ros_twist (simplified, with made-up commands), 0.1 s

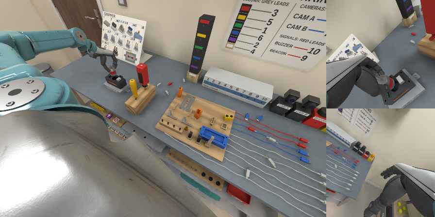R 369 -448 405, 0 0 -100, 100 0 0, 96, tips 15 -12 123, 21 106 124, 4 106 125. L 331 709 142, 0 0 -100, -98 -22 1, 28, tips 16 -24 124, 21 -67 125, 4 -68 125. Base. Head 45 52. Camera 98 53 570, 43 43 -79, 71 -71 0

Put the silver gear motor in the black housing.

right_twist: {linear: {x: 0.000, y: 0.000, z: 0.000}, angular: {x: 0.00, y: 0.00, z: 0.00}}
right_gripper: {position: 0.096}
right_thumb: {thumb_x: 0.000, thumb_y: 0.000, thumb_z: 0.000}
right_index: {index_x: 0.000, index_y: 0.000, index_z: 0.000}
right_middle: {middle_x: 0.000, middle_y: 0.000, middle_z: 0.000}
left_twist: {linear: {x: -0.005, y: 0.004, z: -0.037}, angular: {x: 0.02, y: -0.03, z: 0.05}}
left_gripper: {position: 0.014}
left_thumb: {thumb_x: 0.000, thumb_y: 0.000, thumb_z: 0.000}
left_index: {index_x: 0.000, index_y: 0.000, index_z: 0.000}
left_middle: {middle_x: 0.000, middle_y: 0.000, middle_z: 0.000}
cmd_vel: {linear: {x: 0.000, y: 0.000}, angular: {z: 0.00}}
head: {pan: 0.00, tilt: 0.00}
